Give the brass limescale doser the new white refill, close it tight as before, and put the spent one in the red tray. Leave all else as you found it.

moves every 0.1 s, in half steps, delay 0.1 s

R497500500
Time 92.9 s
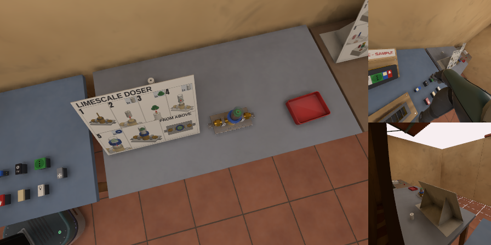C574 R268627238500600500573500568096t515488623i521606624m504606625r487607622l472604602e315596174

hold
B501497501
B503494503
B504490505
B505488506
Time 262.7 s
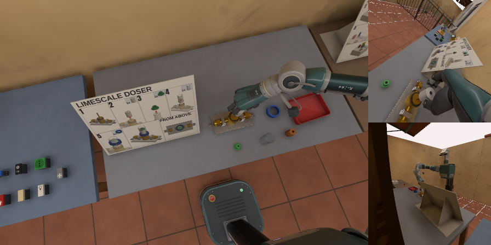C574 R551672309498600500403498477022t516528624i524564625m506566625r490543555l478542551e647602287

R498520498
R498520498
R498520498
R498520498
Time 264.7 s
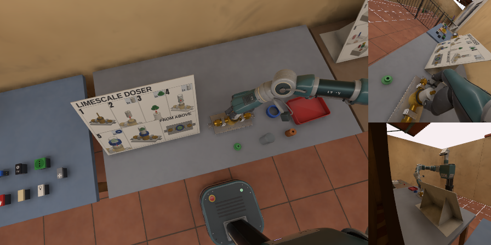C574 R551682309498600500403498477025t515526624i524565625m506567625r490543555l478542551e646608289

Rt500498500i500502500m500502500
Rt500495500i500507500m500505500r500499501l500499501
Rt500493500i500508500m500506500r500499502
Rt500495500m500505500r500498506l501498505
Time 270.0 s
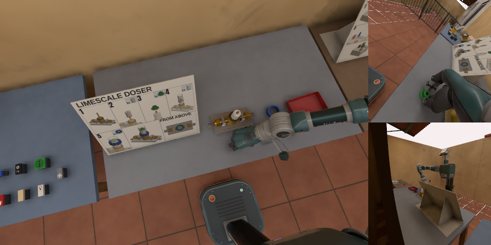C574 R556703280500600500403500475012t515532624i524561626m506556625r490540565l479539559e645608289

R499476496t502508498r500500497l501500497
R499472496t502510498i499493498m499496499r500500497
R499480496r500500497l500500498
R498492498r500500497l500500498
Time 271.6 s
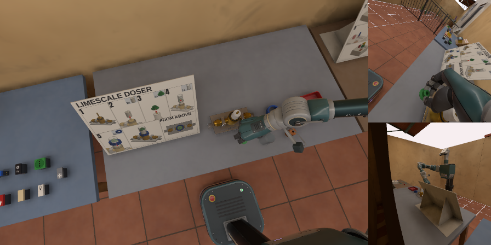C574 R555678286500600500403500475009t515533624i524561626m506554624r490542556l478541551e653599284

R490456549
R489456547m501500500r500501499
R489458547
R489476545
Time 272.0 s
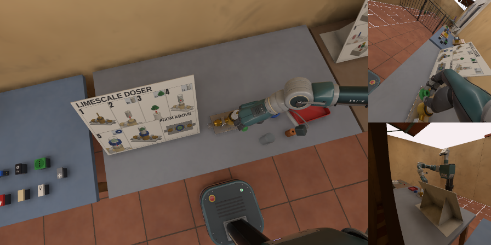C574 R554670296500600500403499475009t515533624i524561626m506554624r490542556l478541551e652598284

R490494541
R492504539
R492502537
R493502531
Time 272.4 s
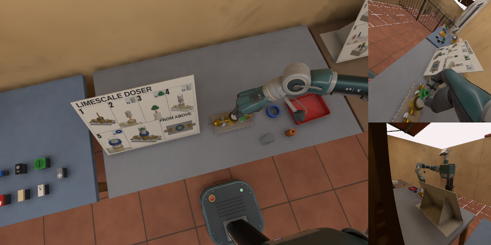C574 R552667305500600499403499475009t515533624i524561626m506554624r490543556l478541551e649599286

R495502521
R496500510
R498500502
hold
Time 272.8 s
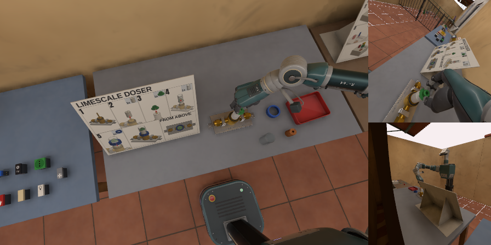C574 R551668311500600499403500475009t515533624i524561626m506554624r490543556l478541551e646601287

hold
R496504497498500502500
R496510497495500503500
R496512497
R498510498
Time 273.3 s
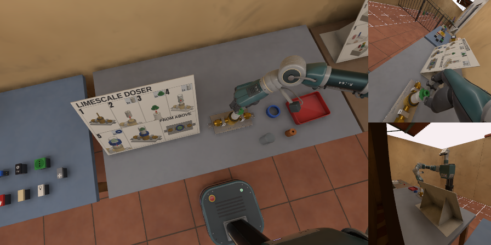C574 R551669311498600497403498475009t515533624i524561626m506554624r490543556l478541551e646603288

R498508498
R498508498
R498508498
R498508498
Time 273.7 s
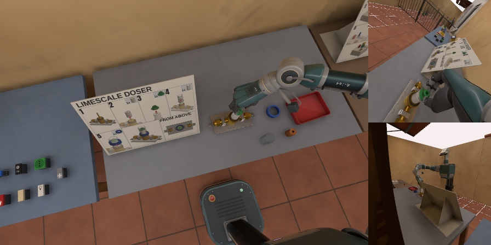C574 R551671311498600497403498475009t515533624i524561626m506554624r490543556l478541551e646604288

R498508498
R498508498
R498508498
R498506498
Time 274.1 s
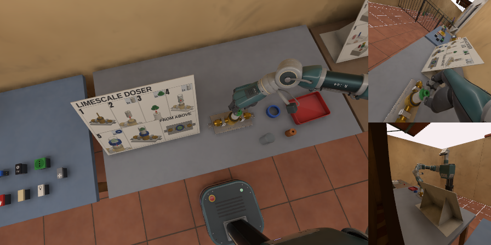C574 R551673311498600497403498475009t515533624i524561626m506554624r490543556l478541551e646605288

hold
hold
R498500498
hold
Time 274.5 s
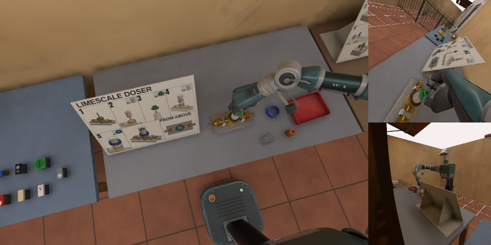C574 R551674311498600497403498475009t515533624i524561626m506554624r490543556l478541551e646605288

hold
R499504496
R499506496
R499508496
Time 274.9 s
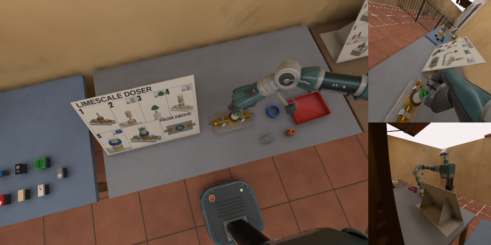C574 R551675311498600497403498475009t515533624i524561626m506554624r490543556l478541551e646605288

R498506498
R498506498
R498506498i498490497
Rt502511496i498491497
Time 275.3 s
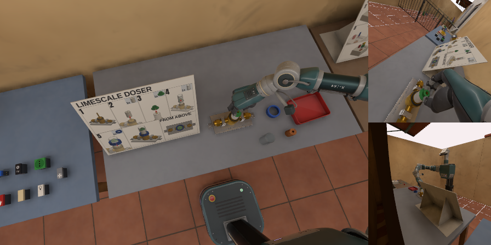C574 R550676311498600497403497475009t515533624i524560626m506554624r490543556l478541551e645606289

Rt502513496i498490497m500498500
Rt502514496
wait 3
R499504496t502510497i498492498
Rt501503499i499497499m500499500
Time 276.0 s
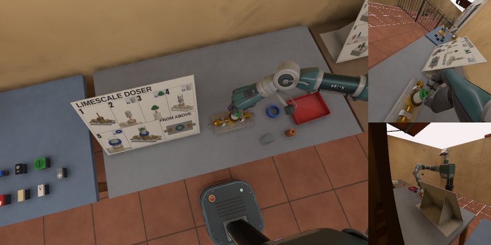C574 R550676311498600497403497475009t515533624i524560626m506553624r490543556l478541551e645606289

Rt500499500i500501500m500501500
Rt500499500i500502500m500502500
Rt500499500i500503500m500503500
Rt500498500i500503500m500503500
